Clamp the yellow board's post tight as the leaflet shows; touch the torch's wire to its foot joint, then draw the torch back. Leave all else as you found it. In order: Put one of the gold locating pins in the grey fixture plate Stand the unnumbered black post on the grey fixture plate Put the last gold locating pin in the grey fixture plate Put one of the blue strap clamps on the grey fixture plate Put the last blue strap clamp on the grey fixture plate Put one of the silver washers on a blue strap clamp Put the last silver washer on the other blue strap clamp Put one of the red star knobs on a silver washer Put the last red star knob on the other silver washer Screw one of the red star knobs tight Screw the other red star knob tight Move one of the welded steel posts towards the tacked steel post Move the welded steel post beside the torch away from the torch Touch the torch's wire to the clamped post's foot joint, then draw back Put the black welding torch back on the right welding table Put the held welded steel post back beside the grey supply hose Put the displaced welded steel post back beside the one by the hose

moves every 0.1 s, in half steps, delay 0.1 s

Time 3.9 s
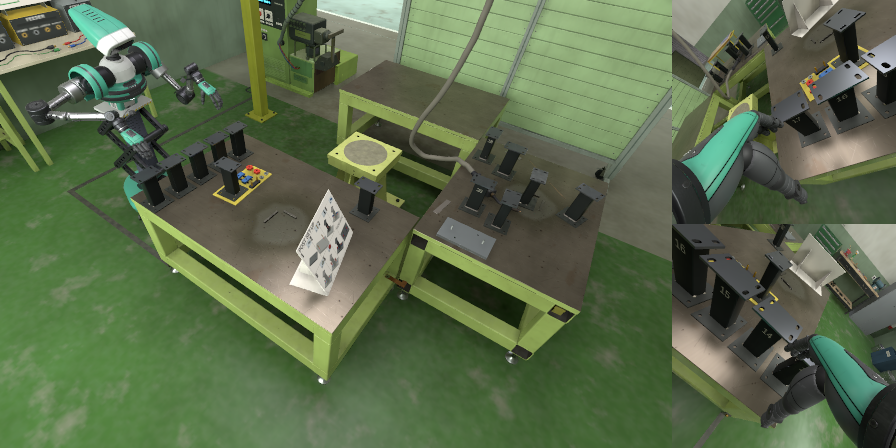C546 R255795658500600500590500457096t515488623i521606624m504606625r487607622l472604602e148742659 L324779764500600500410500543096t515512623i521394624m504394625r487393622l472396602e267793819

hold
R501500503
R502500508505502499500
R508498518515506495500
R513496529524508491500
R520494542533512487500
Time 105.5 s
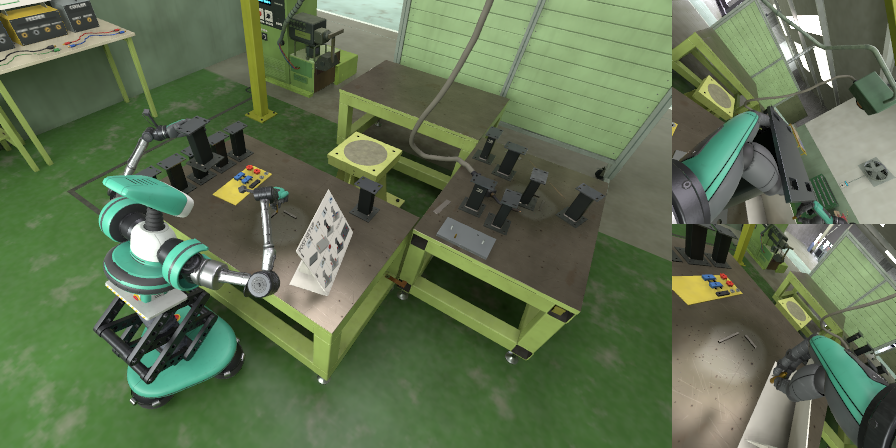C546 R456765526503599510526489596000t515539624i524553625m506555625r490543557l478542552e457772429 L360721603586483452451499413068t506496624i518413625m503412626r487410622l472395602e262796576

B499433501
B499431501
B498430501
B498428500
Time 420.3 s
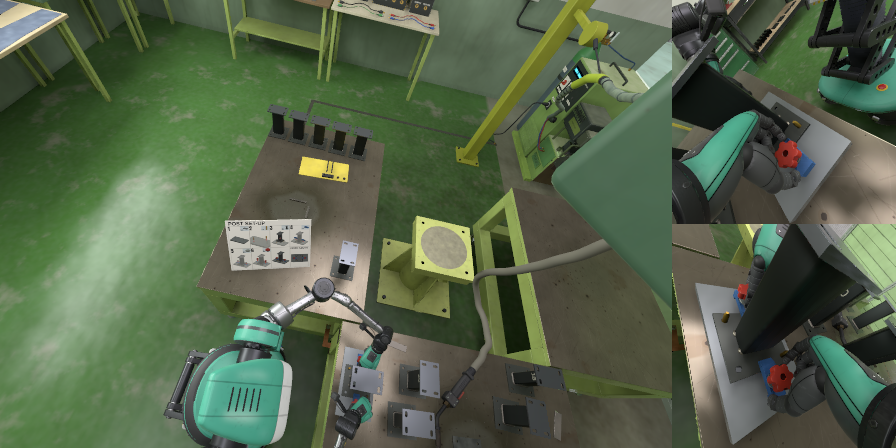C558 R570855243500600500581501558036t515511624i515580626m506544568r490541560l479539555e508810155 L577855285500600501546500589035t515489624i515420625m506457570r490460560l479461555e525799349

R500496500502400499500r500499504l500500503 L501498502499398498500t500498500i500499500r500499503l500500502
R498498501503400500500 L500498500499400498500t500498500r500500502e439488556
R498500501503402500500r500500502l500500502 L500498500499402498500t500499500r500500502l500500502
R498498501500404500500 L502498499499404498500
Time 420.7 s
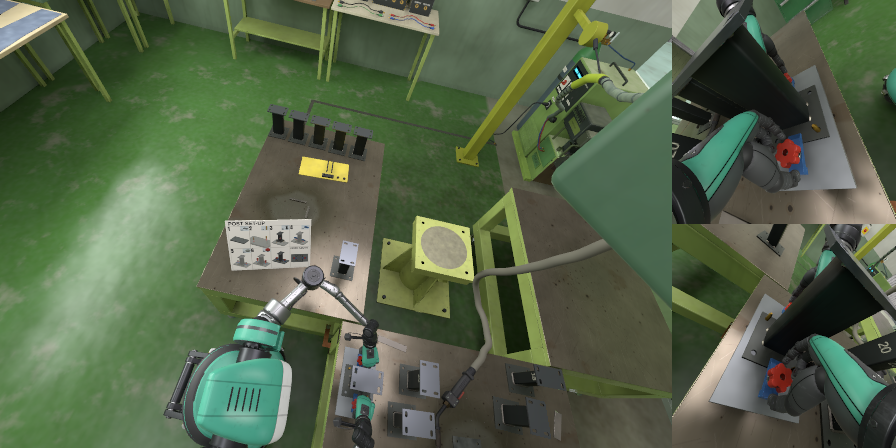C558 R569855243500600500526500597035t515512624i515581625m506544574r490540565l479539558e509812157 L578855286500600501478499598034t515487624i515419625m506457574r490459564l478461558e513798361

R497500500500406500500 L500498500499406498500r500500501l500500502
R498498501500408500500 L500498500499408498500
R497500500500414500500 L500498500499414498500m500500501e493490505
R500498500500424500500e528480578 L502498499499424498500l501500500
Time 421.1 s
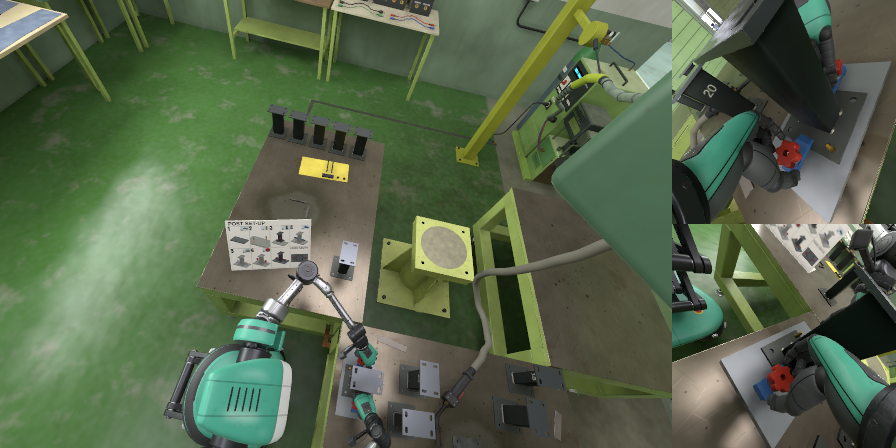C558 R569855243500600501456500590035t515512624i515581625m506544574r490540566l479539559e517814174 L578855286500600500419500559034t515487624i515419625m506457574r490459566l478461560e506795366

R499500498500444500500 L502498499500444497500
R500496500 L502498499502470499500
R499500498497492500500 L498500501
hold
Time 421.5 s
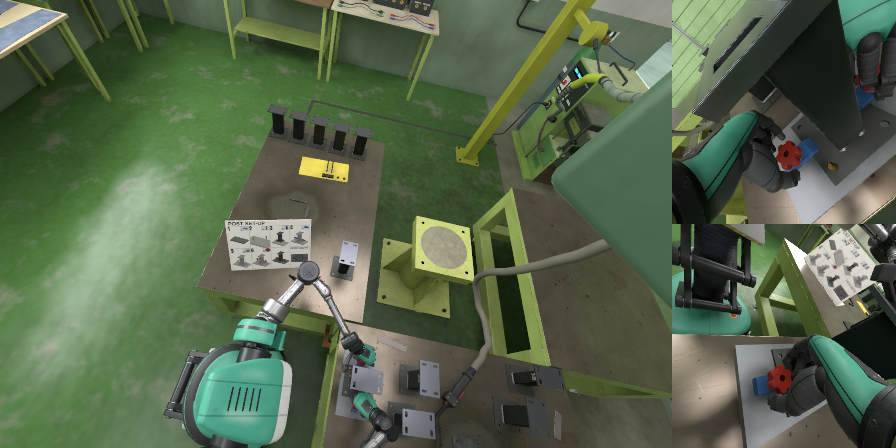C558 R569855242500600501436499576035t515512624i515581625m506544574r490540566l479539559e519812181 L578855286501600500407501537034t515487624i515419625m506457575r490459566l479461560e508794365

R500500500
Rt500503500i500497500 L500500500t500497500i500503500
Rt500505500i500495500 L500500500500502500500t500495500i500505500
R500500500500502500500i500495500 Lt500495500
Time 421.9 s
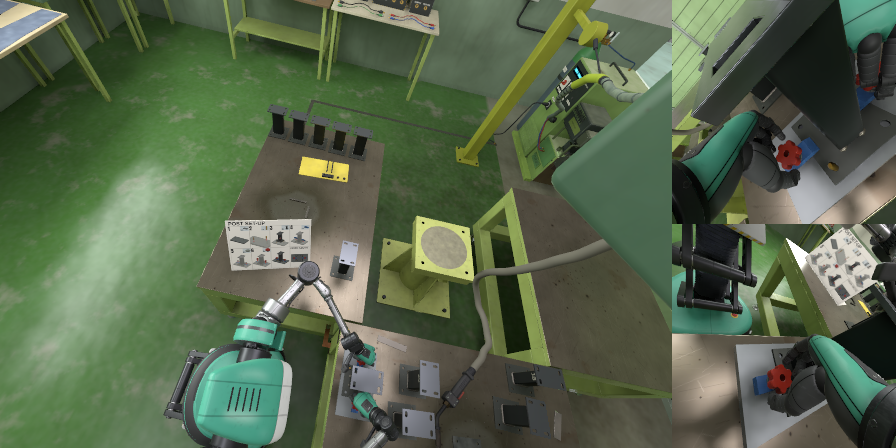C558 R569855242500600500435500576033t515514624i515579625m506544574r490540566l479539559e519811182 L578854286500600500407500537032t515486624i515421625m506457575r490459566l479461560e508794365

R500500500500504500500t500504500i500495500 L500500500500502500500t500496500i500505500
R500498500500506500500t500504500i500495500 L500500500500506500500t500496500i500504500
R500498500500520500500t500504500 L499498498500522500500i500504500
R500498500500536500500t500504500i500496500 L498498501500538500500t500496500i500504500
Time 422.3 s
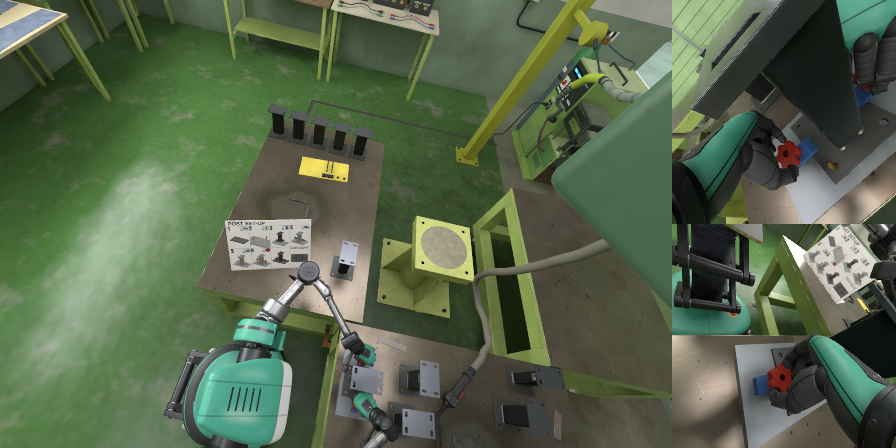C558 R569855243500600500440500580024t515519624i515572625m506544574r490540566l479539559e519812180 L578855286500600500410500543023t515481624i515427625m506457575r490459566l479461560e507794365

R500500500500546500500t500504500i500496500 L498498501500546500500t500496500i500504500
R500498500500548500500t501499500i500496500 L498500501500548500500t500501500i500504500
R500498500502548499500t502508499i501493499e481504450 L500500500500548500500t499495499i501506499m500500499
R500498500502548499500t503523494i503480494m500500498r500500498l500500498 L500500500498548501500t500480495i503520495m500500497r500500498l500500498
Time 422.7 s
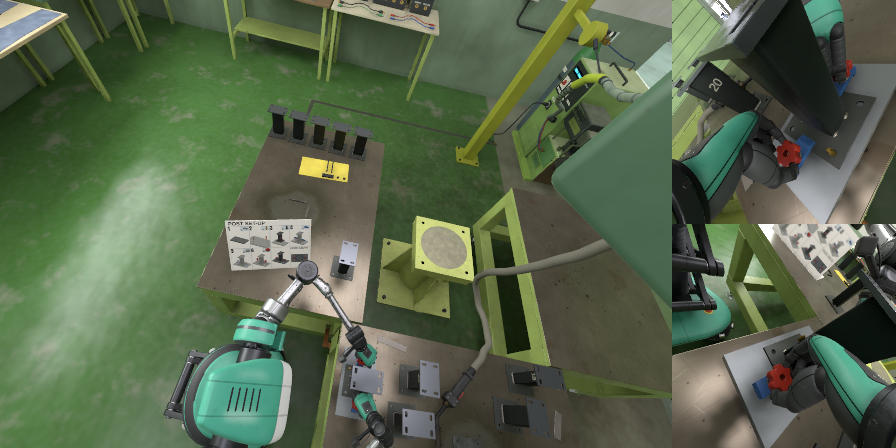C558 R569855243500600499465500594023t514520625i515571626m506544574r490540566l479539559e516814173 L578855286500600500426500567022t516480624i515429625m506457575r490459566l479461560e506795366

R500498500502548499500t504536488i504468487m500500497r500500497l501500497 L499500498498548501500t502466489i505531488r500500497
R498500501500548500500i504469487m500500497 L497500500499548498500t502467489i505531488m500500497l501500497
R496500501501548502500i499471488m500500497r500500497l501501497 L497498500499548498500t502476493i502521493m500500497r500500497
R493498500500548500500t513533487i493470486m500500497r500500497e482492464 L497498500500548500500t503477494i502519494m500500497r500500497l501500498
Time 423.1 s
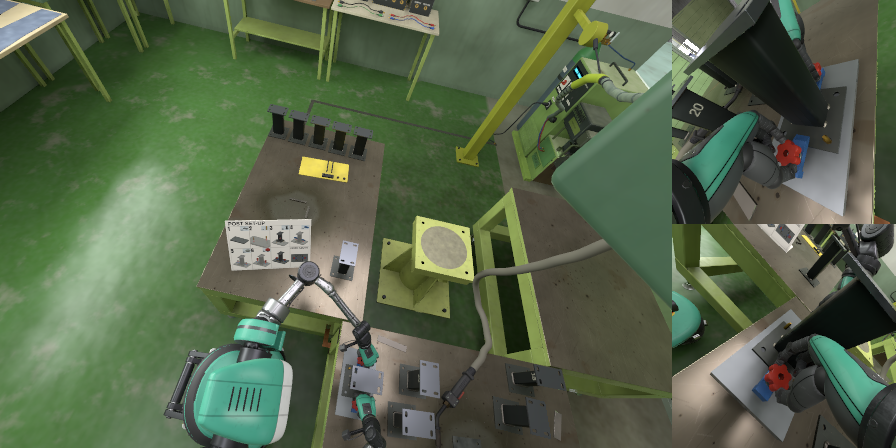C558 R570855243500600500502500600013t507526623i526565625m506544570r491540563l479539556e512814162 L578855285500600500455500589016t515476624i515433625m506457570r490460563l479461557e508797365

R496498501500548500500t516533487m500500497l500500498 L500498500500550500500t502479494i503518494m500500497l500500498
R496496501500546500500t519533487i493468484m500500497r500500497l500500498 L497498500500550500500t502485497i502512497m500500497r500500497l500500498e525496480
R500498500500546500500t519536485m500500497l500500498 L497498500500548500500t502481495i502516495m500500497l500500498
R500500500500548500500 L499498498500548500500t502485497i502513497m500500497r500499497l500499498
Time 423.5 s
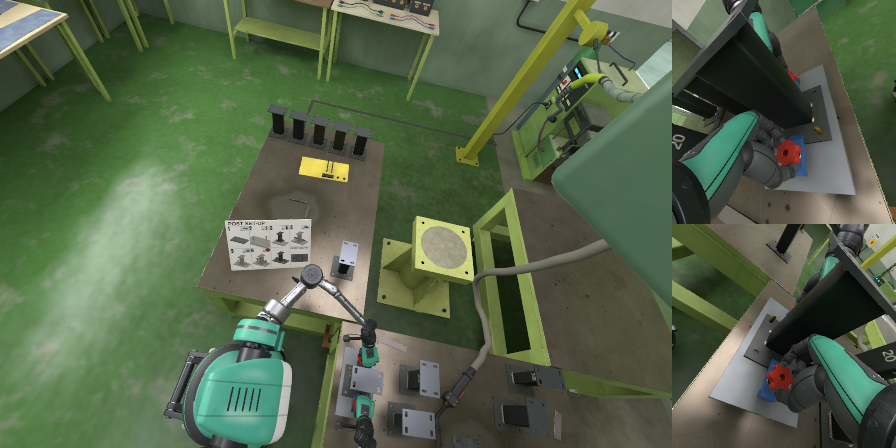C558 R570855243500600500530500595015t511525624i518566625m506544567r491540559l479540554e509813158 L578855285500600500483500599017t515476624i515432625m507457567r490460560l479461554e511797362

R497500500500548500500i504467485m500500497r499501498l500501498 L499498498500548500500m500500497l500499498
R496500501500548500500e494482485 L497498500500548500500t502481495i503517495m500499498l500499498
R496500501500548500500 L497500500500548500500t501477493i503520493m500499498r499499498
R497500500500548500500t509537484m500501499r500501499l500501499 L497500500500548500500t502473491i504524491m500499499l500499499
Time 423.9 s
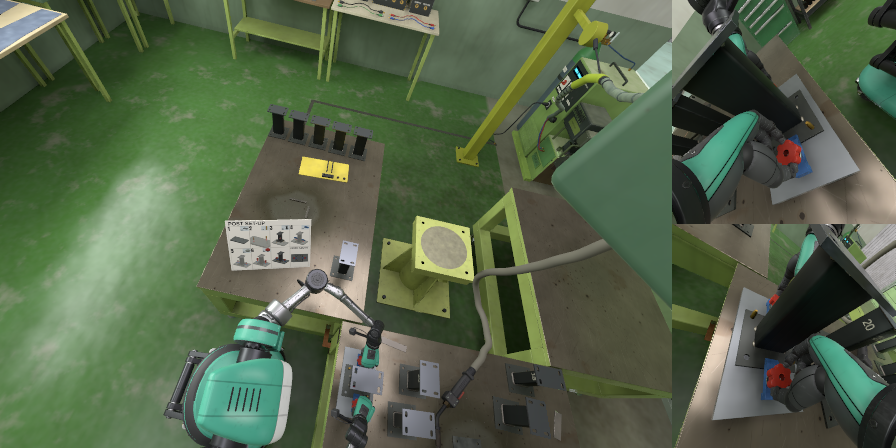C558 R570855242500600500563500578016t516525624i515567625m506544564r490541557l479541552e507809154 L578855285500600500520500598017t516476624i515432625m507456563r490459557l479459552e518798356

R498500501500548500500 L497498500500548500500t502470490i504527490m500499499r500499499e530498466
R498500501500548500500 L497498500502548499500t503467487i505530487r500498499
R500500500500550500500r500502499 L497498500502548499500t503466486i505531486
R499500498500550500500 L498498501500548500500
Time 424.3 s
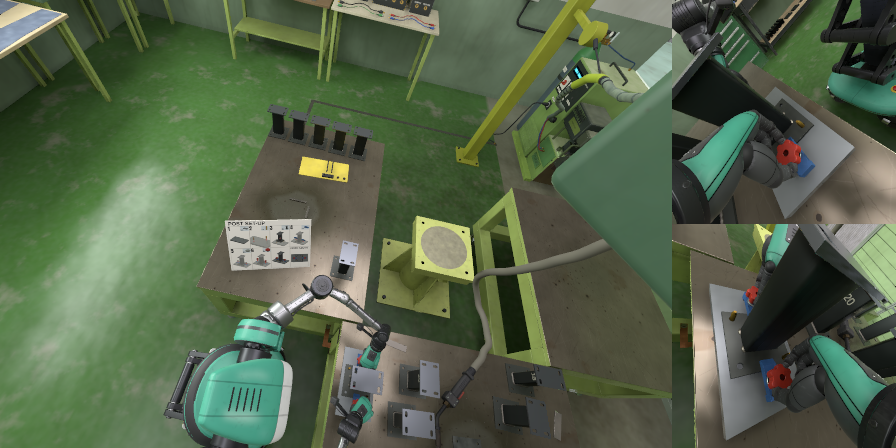C558 R570855243500600500584500554016t513525624i515567625m506545563r490542556l478542551e508808154 L578855285500600500551500586016t516476624i517433625m507455563r490457556l478458551e524798349

R499500498499550498500 L497498502501550502500t504466487
R499500498499550498500e513492522 L497498502503550500500e524496458
R500500497500552500500t515537485 L497498502503548500500
R500500497500548500500 L495498503502544499500
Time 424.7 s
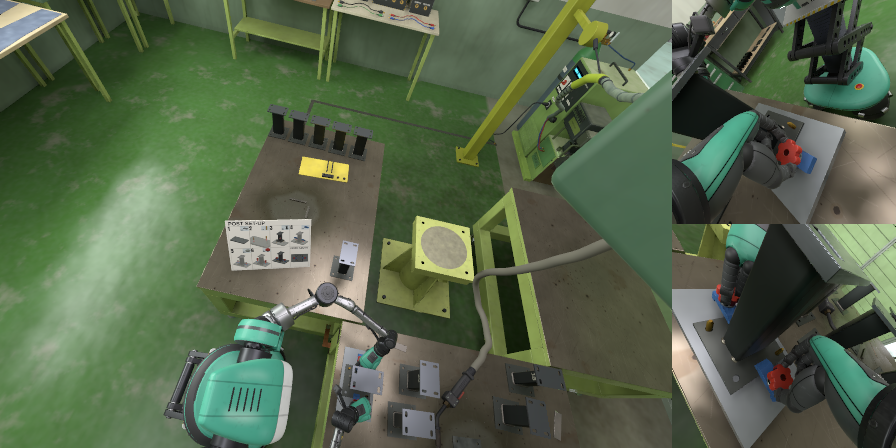C558 R570855243500600501597500524016t509525624i517567625m506545563r490543556l478542551e510807158 L578855285500600499576501564016t514475624i519433625m507455563r490457556l478458551e529799341

R500500497500534500500 L495498503502530499500t507466487i501531486
Rt519538484
Rt520540483i505464484
L498498504503500500500
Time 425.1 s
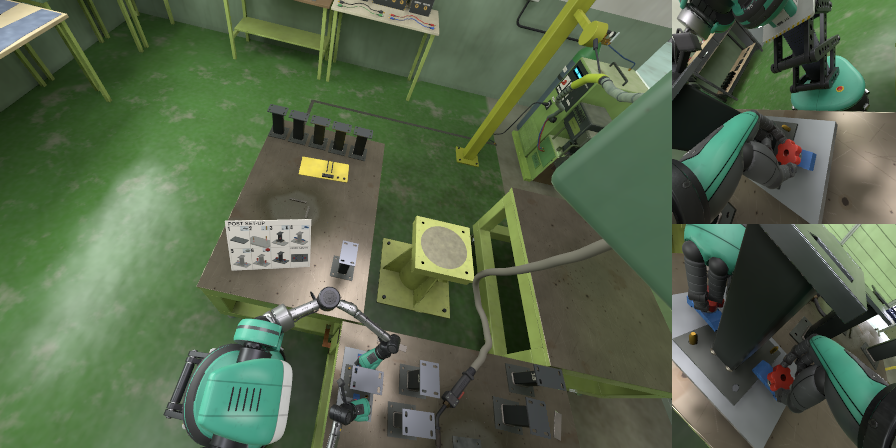C558 R570855243500600501599499511015t508525623i517567625m506545563r490543556l478542551e511808160 L578855285500600499584500554016t515476624i517433625m507455563r490457556l478458551e531799339

R500500497498504501500t521541482
hold
Lt508466487
L500498500500500500500
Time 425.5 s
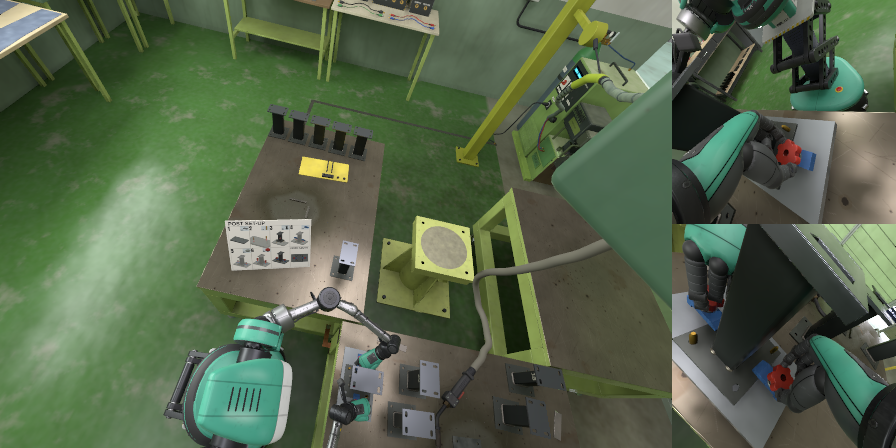C558 R570855243500600500599500511015t508525623i517567625m506545563r490543556l478542551e511808160 L578855285500600499585500553016t515476624i517433625m507455563r490457556l478458551e531799338

hold
L498498501
hold
Lt504478494i501519494
L498498501502496499500t501496499i500503499
L498498501503494500500t500501500i500499500
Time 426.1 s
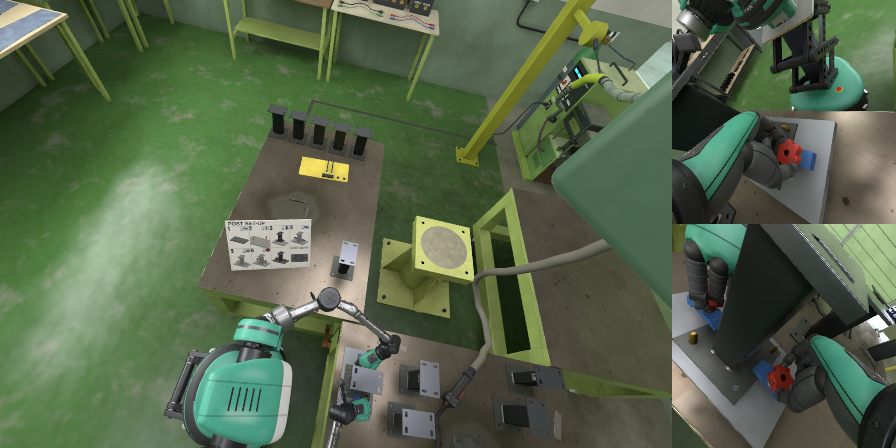C558 R570855243500600500599500511015t508525623i517567625m506545563r490543556l478542551e511808160 L578855285500600499585501553017t516476624i517433625m507455563r490457556l478458551e531799338

L500498500502492499500t501501500i501499500
L500500500500486500500t501501500i500499500
L500500500500474500500t501502500i500498500
L500500500500454500500t502508500i500492500m500501503r500502502l500501502
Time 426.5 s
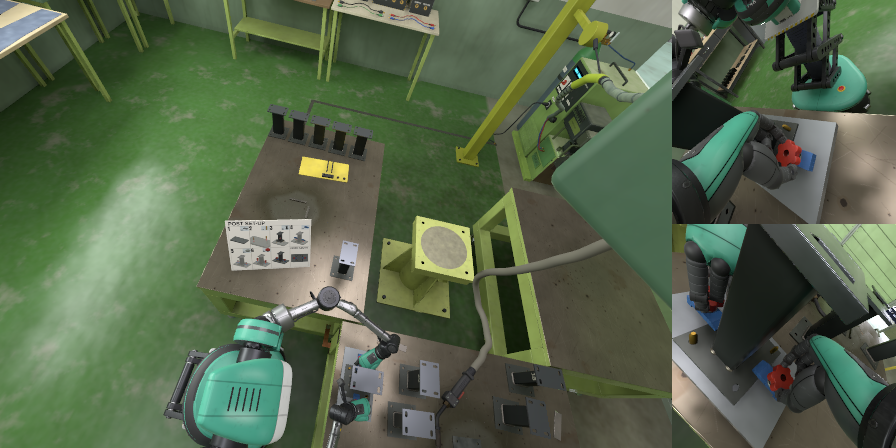C558 R570855243500600500599500511015t508525623i517567625m506545563r490543556l478542551e511808160 L578855285500600500582500558021t514479624i517430625m507455563r490457556l478458551e530799339

L499498498500424500500t502511500i499486500m500502507r500501504l501503503e461496562
L500498500500398500500t501510500i498486500m500502508r500502507l501502505
L500498500500384500500t500504500i499495500m500501507l500501503
L500498500499380498500t499499500i499502500m500499505r500500504l500500502e426490579
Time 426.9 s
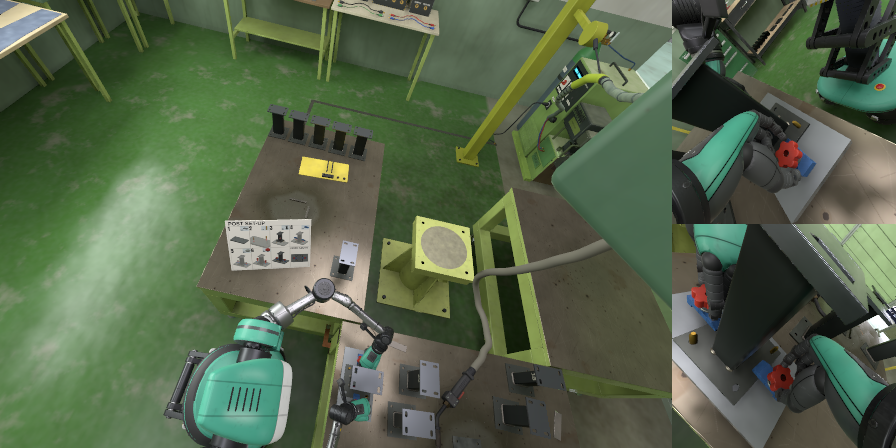C558 R570855243500600500599500511015t508525623i517567625m506545563r490543556l478542551e511808160 L578855285500600501546499589036t516489624i516417625m507457569r490458560l479461554e524799350

L500496500499386498500m500499503r500500502l500500502
L502496499498392497500r500500502
L502498499499400498500t500499500
L500498497499406498500r500500502l501500502e469484522
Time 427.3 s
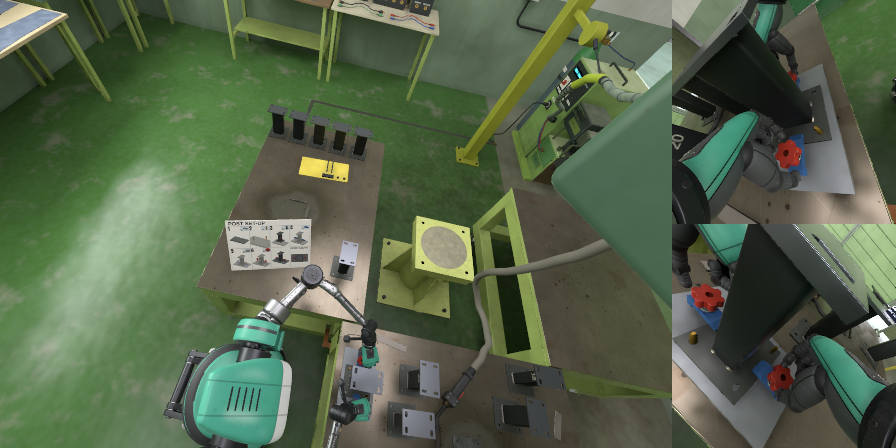C558 R570855243500600500599500511015t508525623i517567625m506545563r490543556l478542551e511807160 L578855285499600501462499592035t515488624i515419625m506456574r490459564l478461557e509797365

L499498498499410498500r500501501
L499498498499416498500r500501501
L501500502499428498500l500500501
L503498500500458497500
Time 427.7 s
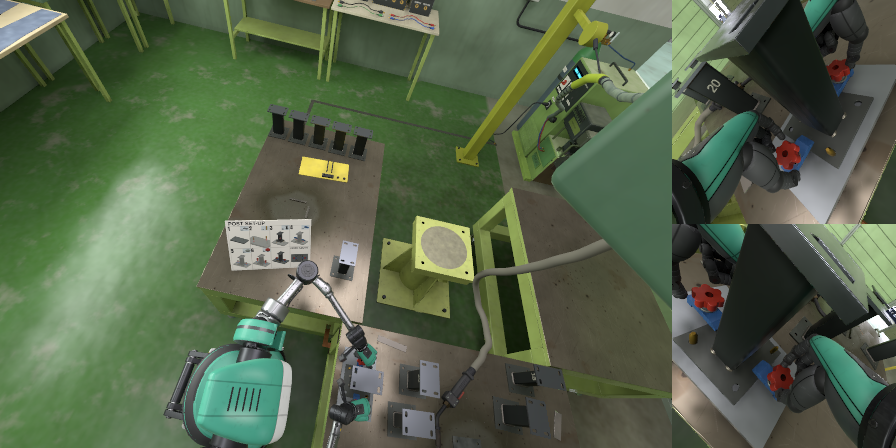C558 R570855243500600500599500511015t508525623i517567625m506545563r490543556l478542551e511808160 L578855285499600500420500560035t515488624i515419625m506456574r490460566l479461559e506795366

L502498499502484499500
hold
hold
Lt500499500i500501500
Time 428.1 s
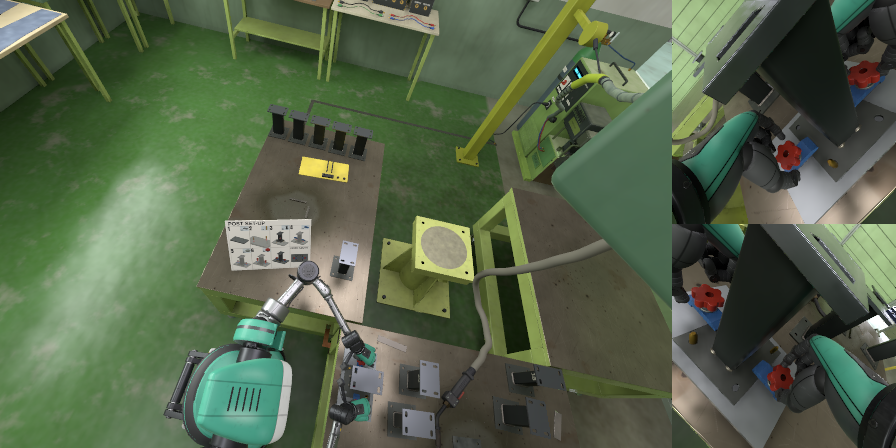C558 R570855243500600500599500511015t508525623i517567625m506545563r490543556l478542551e511808160 L578855285500600500410500544035t515488624i515419625m506456574r490460566l479461560e507794365

L500500500500502500500t500495500i500505500
L500500500500504500500
L500500500500508500500t500495500i500505500
L499498498500522500500t500496500i500505500
L499498498500538500500i500505500
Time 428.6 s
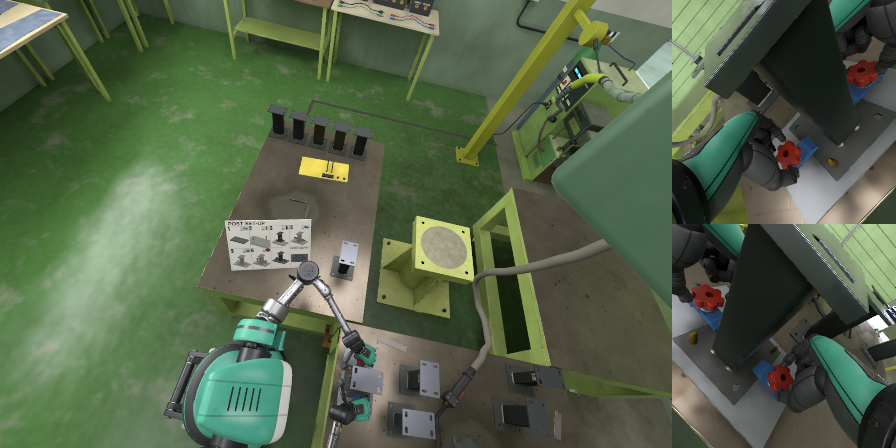C558 R570855243500600500599500511015t508525623i517567625m506545563r490543556l478542551e511808160 L578855285500600500411500546028t515483624i515424625m506456574r490460566l479461560e507795365

L500498500500548500500t500497500i500504500m500500501
L500500500500550500500t500496500i500504500
L500500500500550500500t499501500i500504500e505498497
L500500500500550500500t499487498i502513498m500500499r500500499l500500499
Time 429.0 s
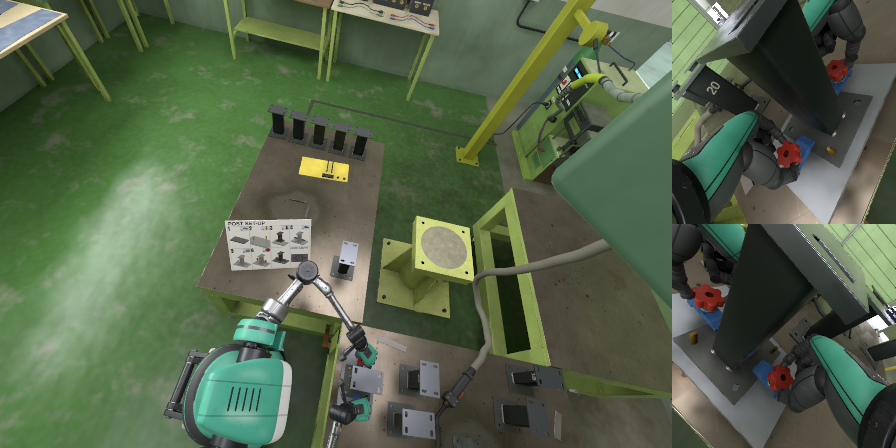C558 R570855243500600500599500511015t508525623i517567625m506545563r490543556l478542551e511808160 L578855285500600500428500570023t517481624i515428625m507456574r490460566l479461560e506795366

L500500500500550500500t499473493i504527492m500500497r500500497l501500497
L500500500500552500500t500460486i506537485
L500500500500552500500t499462486m500500497r500500497l501499497
L500500500500552500500t498461486i507538484m500500497r500500497l501500497
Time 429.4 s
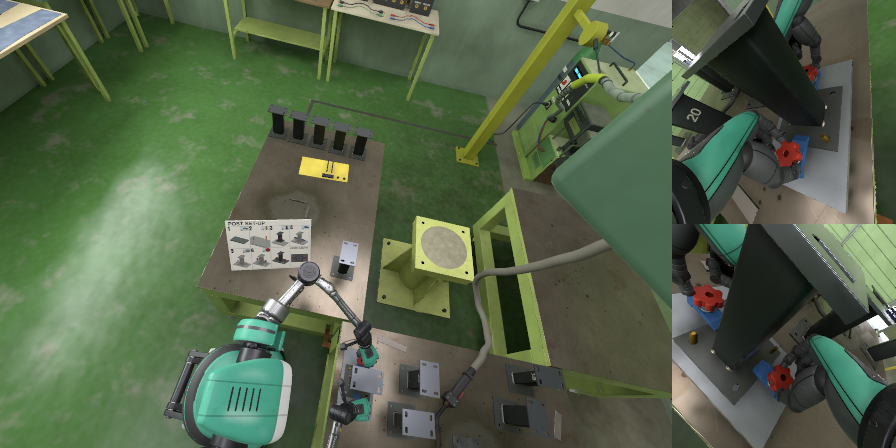C558 R570855243500600500599500511015t508525623i517567625m506545563r490543556l478542551e511808160 L578855285500600500460500592021t520479624i515429625m507456572r490460563l479461557e510796364

L499500498500552500500t497462486m500500497
L497500500500552500500t496463486m500500497r500500497l500500498
L497500500500552500500e530500474
L498500501501552502500t493463486m500500497r500499497l500500498
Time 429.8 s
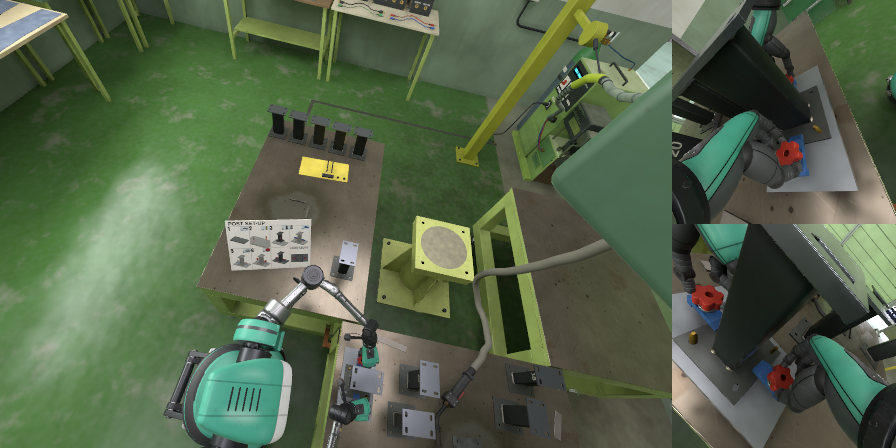C558 R570855243500600500599500511015t508525623i517567625m506545563r490543556l478542551e511808160 L578855285501600500493500600021t523478624i514429625m507456568r490460560l479461554e514798360

L499500498501554502500
L497500500500552500500t490463486i507539483m500500497l500499498
L500500500500540500500i507539483m500500497r499499498
L511498502500526497500t497467487i506532485m500499498
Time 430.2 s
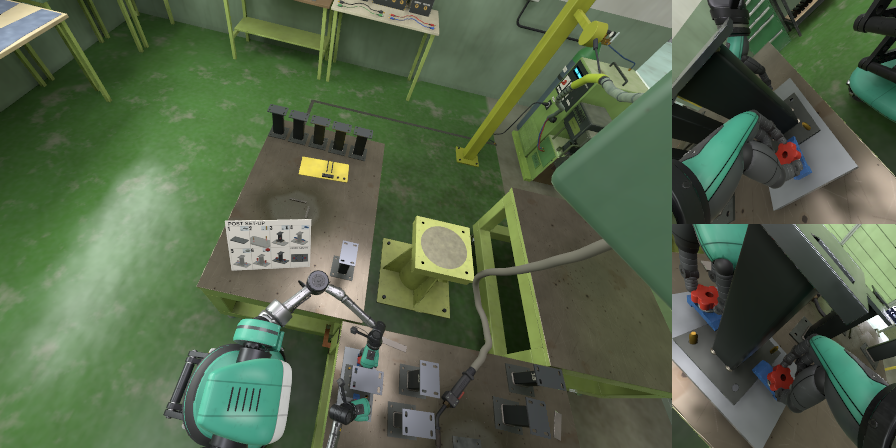C558 R570855243501600500599499511015t508526623i517567626m506545563r490543556l478542551e511808160 L576855285499600500528501596009t523471623i516436624m507456565r490459558l479460552e520798355

Rt522540482i506463482 L512498499502520499500
L510498500500518497500t494469487m500499499r500498499l500499499
L509498499499516498500
L507498500499518498500e513494484
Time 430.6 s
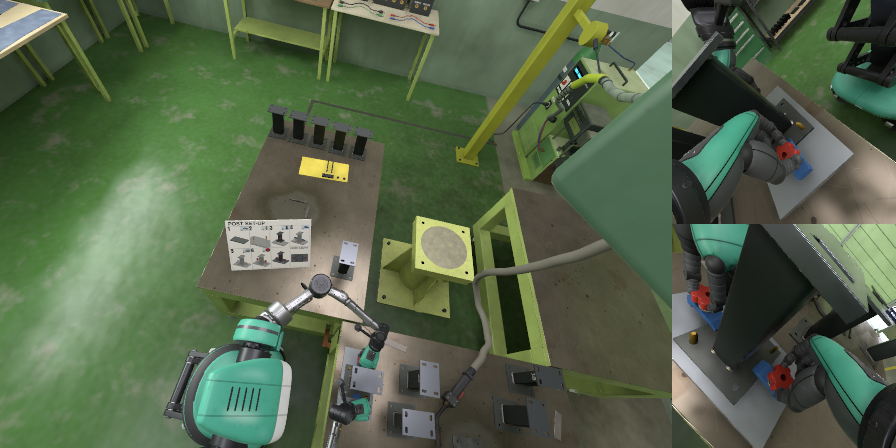C558 R570855243500600500599500511015t509526624i516567625m506545563r490543556l478542551e511808160 L577855285500600500541501591008t528469623i515435625m507455563r490458556l478459551e522799352

L507500500502530499500t490471488i507534484
L507500500502542499500
L506498501502548499500t486473488
L504498502502548499500
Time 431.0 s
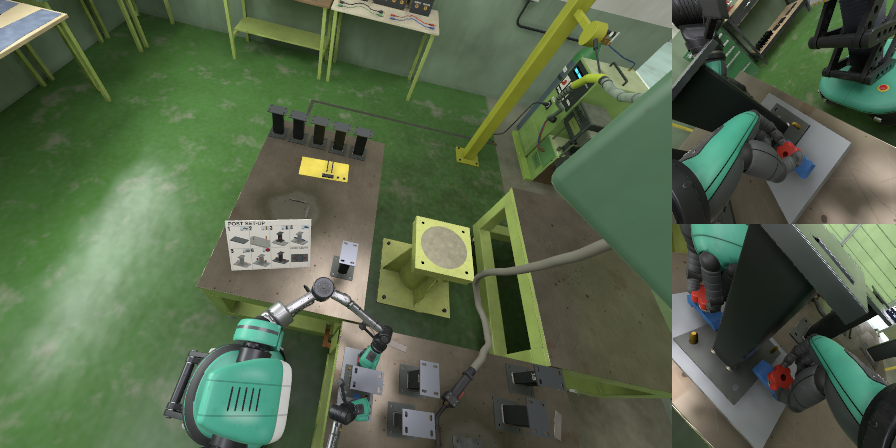C558 R570855243500600500599500512016t509525624i516567625m506545563r490543556l478542551e511808160 L577855285500600499557501582006t533466622i515435625m507455562r490457556l478459551e525798348

L504498502502540499500t480475489i507535483
L504498502503528500500
L504500502503522500500t478480491
L504498502502520499500t476480491i507536482e511492480
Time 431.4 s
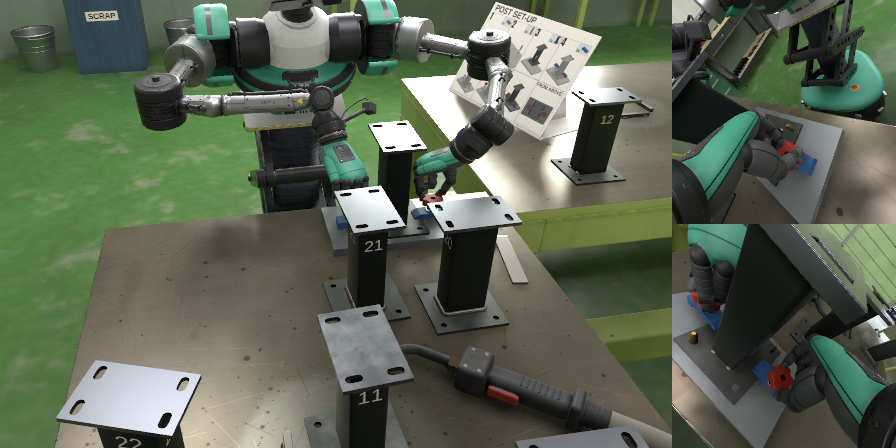C534 R510664516500600500546500411016t509525624i516567625m506545563r490543556l478542551e412617541 L551664524499600500588501452002t536462620i515434625m507455562r490457556l478459551e587609589

L506498499499520496500
L506498499499520496500t474481492i507536482
hold
hold
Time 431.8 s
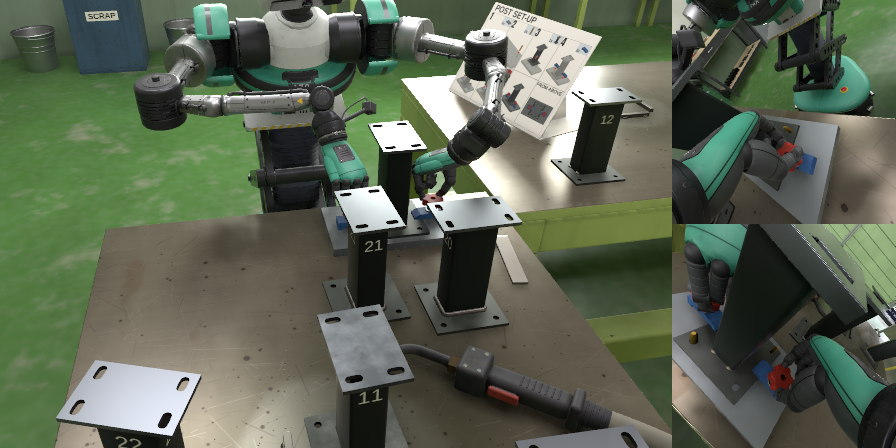C534 R510664516500600500546500411016t509525624i516567625m506545563r490543556l478542551e412617541 L551664525499600501581501442002t534462620i515434625m507455562r490457556l478459551e585608587

Lt488478490i507535484
Ri506463483
Lt496476488i505528485
hold
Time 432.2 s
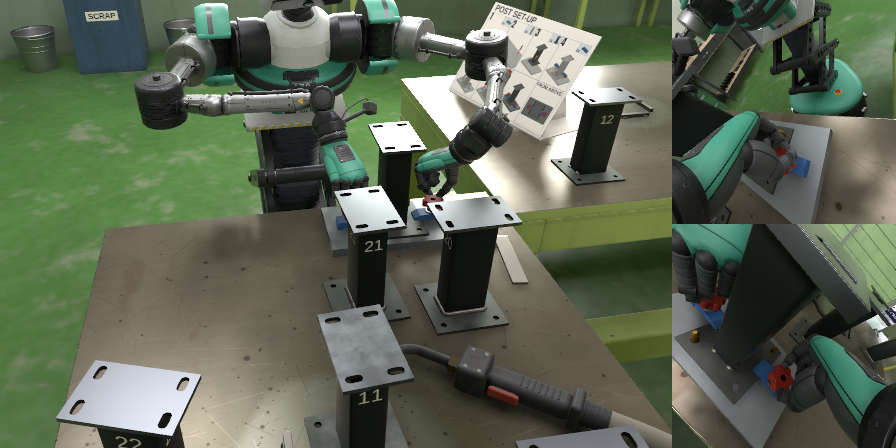C534 R510664516500600500546500411016t509525624i516567625m506545563r490543556l478542551e412617541 L553664526500600501580501441000t524460621i517443623m507455562r490457556l478459551e586608587

L497500497500500500500 B500500500
hold
hold
Lt493488494i505527486
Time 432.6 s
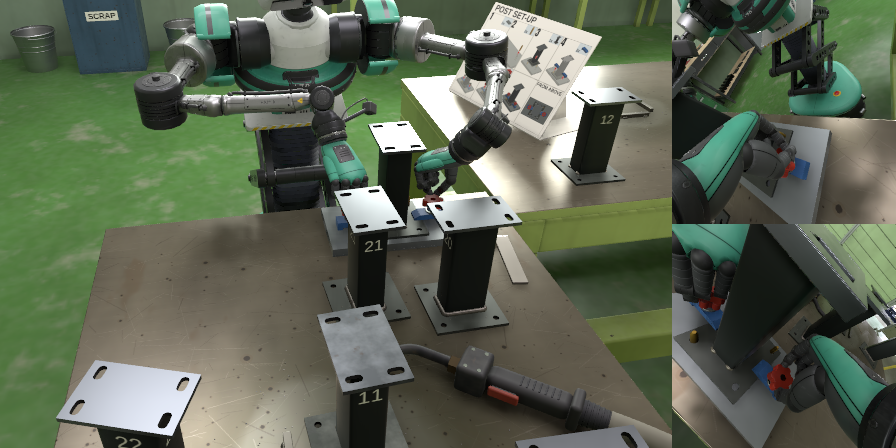C534 R509664516500600500546500411016t510525624i517567626m506545563r490543556l478542551e412617541 L553664527499600503580502439000t527448616i517447622m507455562r490457556l478459551e586608588

hold
L500500500500500500500t494488495
L502502500t494486493i506528484
hold
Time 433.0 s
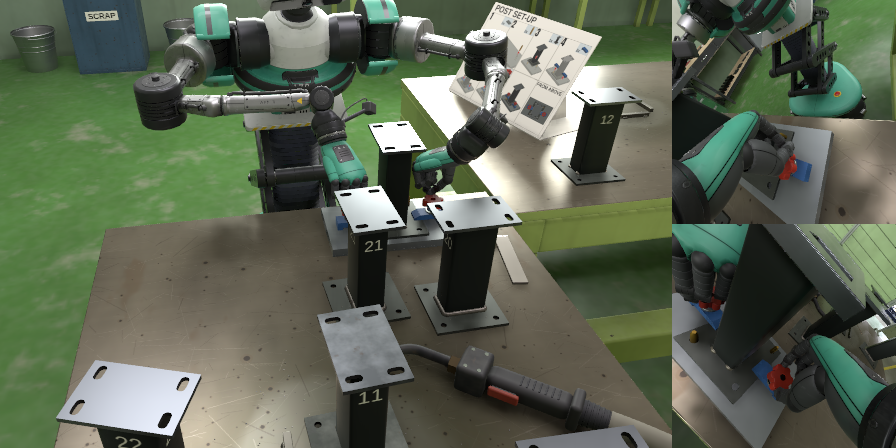C534 R509664516500600500546500411016t510525624i517567626m506545563r490543556l478542551e412617541 L552664527499600503579503439000t527448617i517449622m507455562r490457556l478459551e586608588

Lt494484491i506527484
hold
L500500500500500500500i506528483
hold
hold
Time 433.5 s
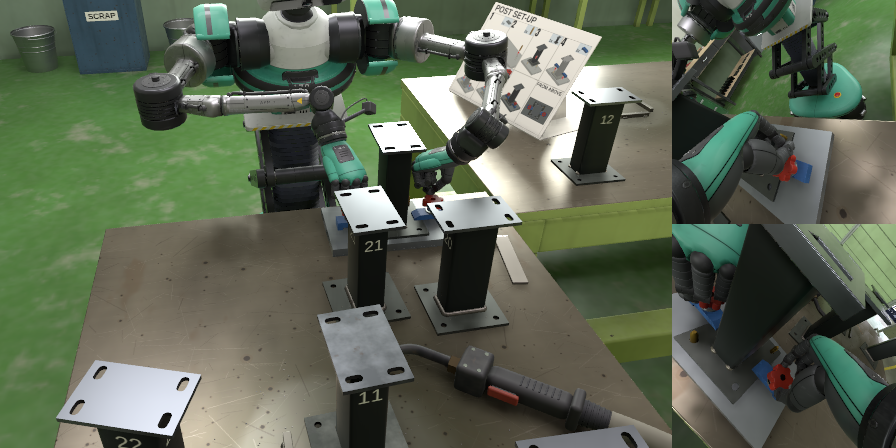C534 R509664516500600500546500411016t510525624i517567626m506545563r490543556l478542551e412617541 L551664528498600503579503438000t527448618i517451623m507455562r490457556l478459551e586608588

Lt493484491i506527484
hold
Lt494489494i505522487m500500501r500500501l500500501
Lt492509503i501502498m500500504r500502503l501502502
Lt488532507i498476503m499500506r500503506l501502505
Lt489535507i498469503m499501506r500502508l501502507
Lt488537506i498471502m500501504r500501507
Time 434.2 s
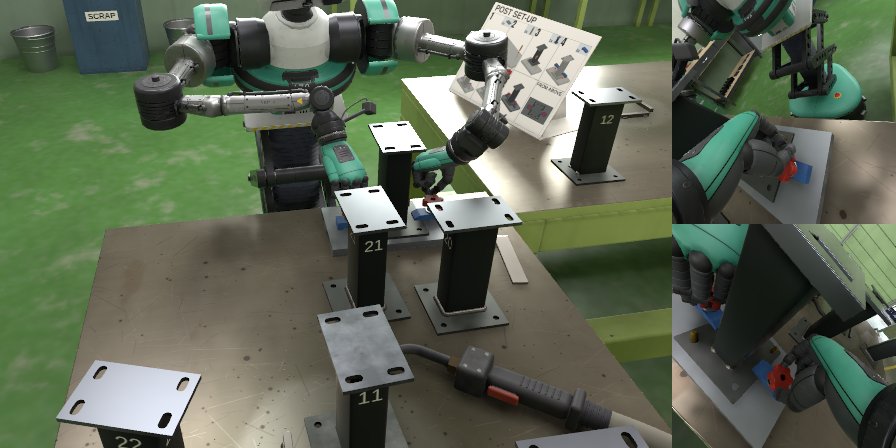C534 R509664516500600500546500411016t510525624i517567626m506545563r490543556l478542551e412617541 L552664528498600504579504438000t525453619i516440625m506455567r490460560l479461554e586608588

Lt487542504m500500503
Lt485543501m500500505l500500502
Lt487527497
Lt496506499
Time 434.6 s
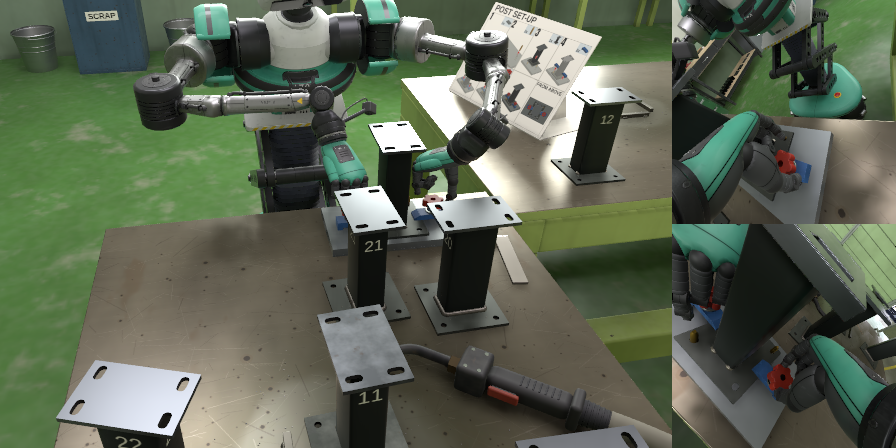C534 R509664516500600500546500411016t510525624i517567626m506545563r490543556l478542551e412617541 L552664527498600503579503439044t513497623i515418625m506456573r490460566l479461559e586608588

Lt503491501
Lt505486502
hold
hold
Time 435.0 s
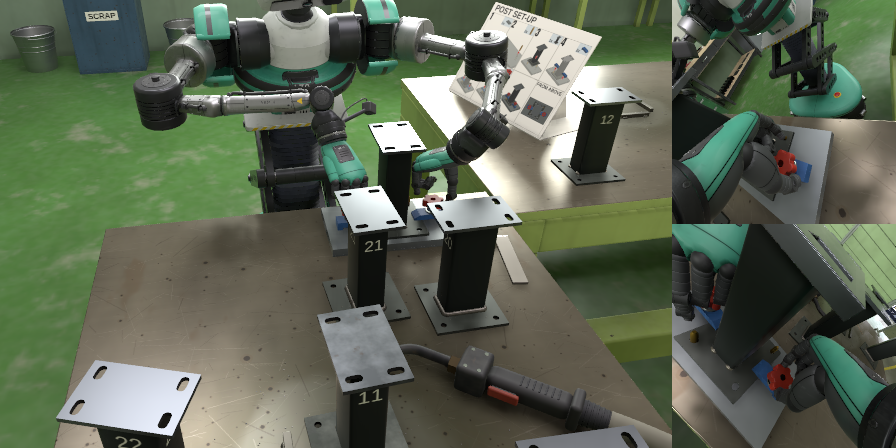C534 R509664516500600500546500411016t510525624i517567626m506545563r490543556l478542551e412617541 L552664527499600503579503439038t514490624i515418625m506456574r490460566l479461560e586608588

Lt501498500
L500500494498498499500
L501498481495496497500
L500496475495496497500t500499500
